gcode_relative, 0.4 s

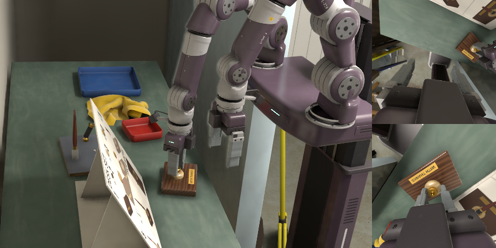R 391 -29 902, 0 0 -100, 71 70 0, 34. L 352 173 1068, 0 0 -100, 0 -100 0, 94. Base. Camera 1005 1367 1847, -37 -81 -46, -92 37 8

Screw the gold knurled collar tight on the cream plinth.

T1 G91 G1 X-0.5 Y0.1 Z0.1 A0.0 B0.1 C19.1 S0.0
T2 G91 G1 X0.0 Y-0.3 Z0.1
